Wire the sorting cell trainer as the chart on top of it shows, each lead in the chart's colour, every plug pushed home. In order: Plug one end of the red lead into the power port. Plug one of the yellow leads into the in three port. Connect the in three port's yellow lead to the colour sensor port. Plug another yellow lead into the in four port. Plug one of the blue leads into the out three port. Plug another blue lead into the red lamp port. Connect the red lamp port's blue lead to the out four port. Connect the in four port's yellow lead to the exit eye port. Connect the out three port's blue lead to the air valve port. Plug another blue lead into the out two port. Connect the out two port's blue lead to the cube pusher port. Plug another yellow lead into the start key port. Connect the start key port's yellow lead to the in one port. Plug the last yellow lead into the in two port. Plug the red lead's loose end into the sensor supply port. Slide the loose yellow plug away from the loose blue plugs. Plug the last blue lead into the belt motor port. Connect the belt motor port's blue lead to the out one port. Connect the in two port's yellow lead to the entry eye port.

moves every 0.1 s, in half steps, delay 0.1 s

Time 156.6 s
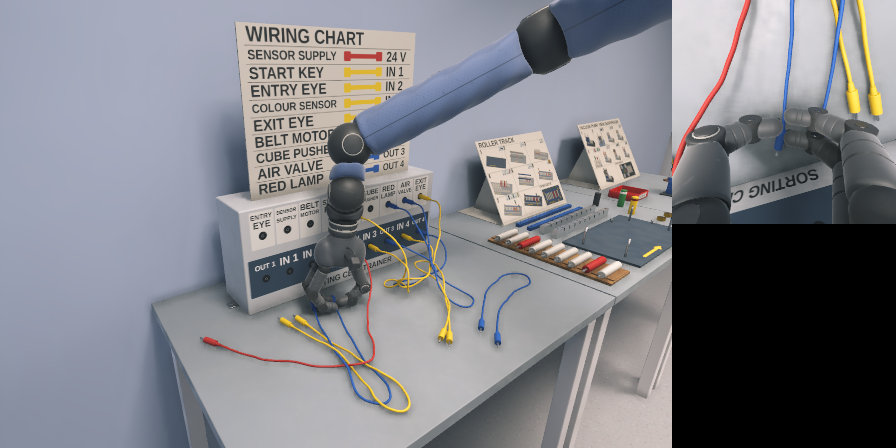C521 R501624440489599497405489471000t500487657i515509659m485511659e605487458

R502496498t500505498m500495498
R500488498i500496498m500494498
R498476496500498500500t500506497
R495460494502492498500t500507496i500496498m500493497
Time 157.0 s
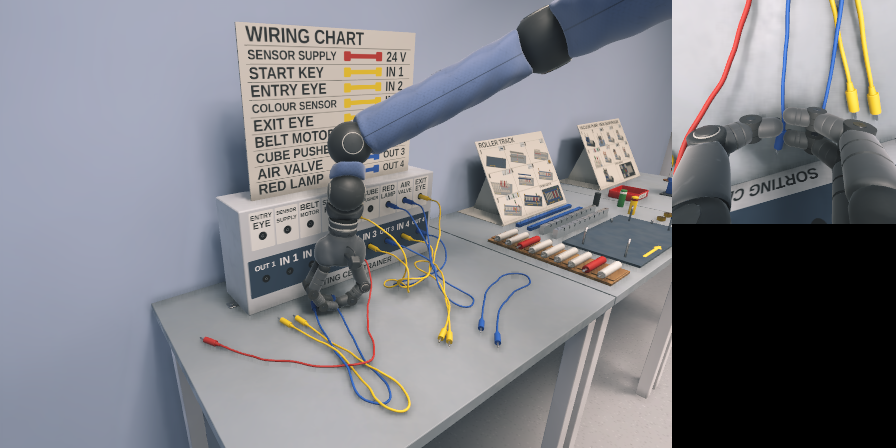C521 R501622440489599497405489471000t500487658i515507659m485510660e605486458

R491442491504482496500i500496498e482464506
R485428485506472495500t500508496i500495498m500492497e468454505
R480420484509464493500m500492496e458448502
R482418484509458491500t500509495m500491496
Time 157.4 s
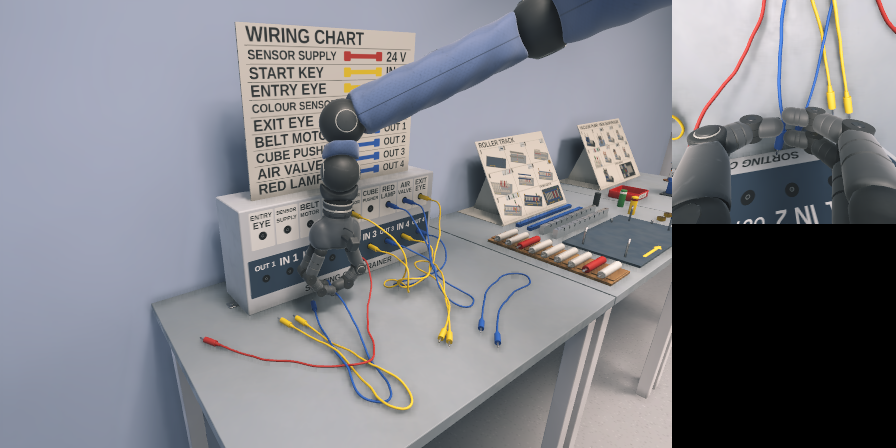C521 R498608438492600500412493453000t500488658i515506659m485510660e601477459

R495432494509462493500t500510494i500494497m500490495
R515452509507470493500
R537476527504482496500t500511494m500489495
R548492538502492498500
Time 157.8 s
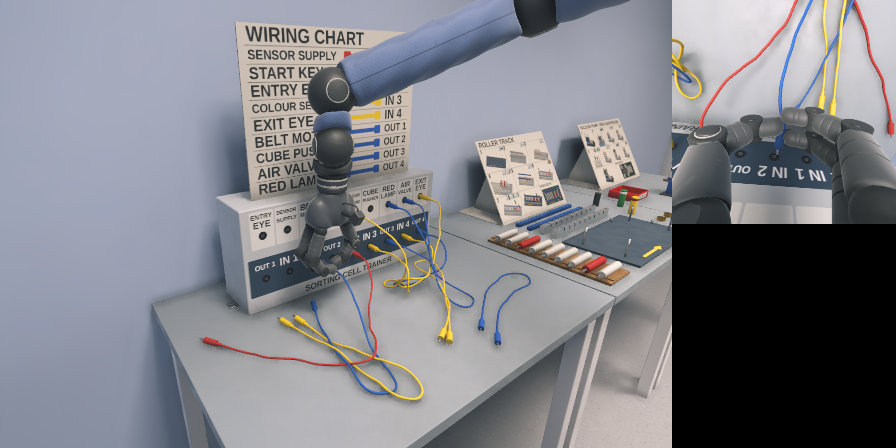C521 R500598440496600503424499435000t500488658i515506659m485511660e601469460

R550510540
R537516537e535502507
R525522528
R512522521
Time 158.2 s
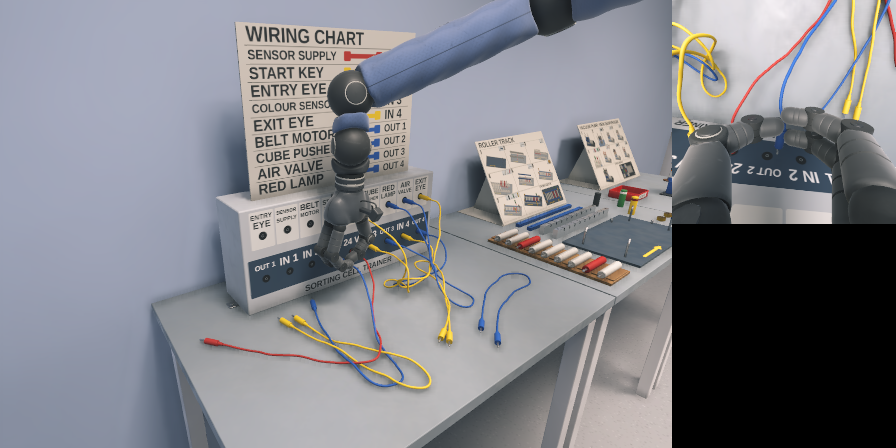C521 R508602448496600504425499434000t500488659i515506659m485511661e608469462

R507518509t500511493i500493496m500488494
R503510506
R502504502
hold
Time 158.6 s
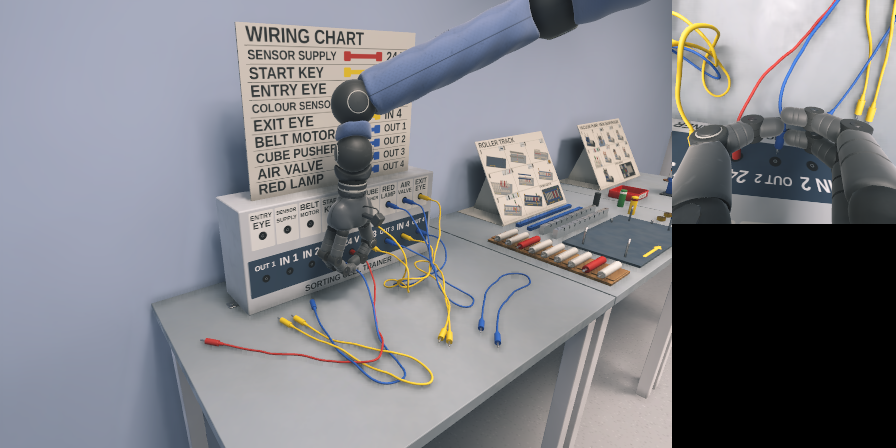C521 R509605450496600504425500434000t500489659i515505659m485511661e609471462

hold
R500498496
hold
hold
hold
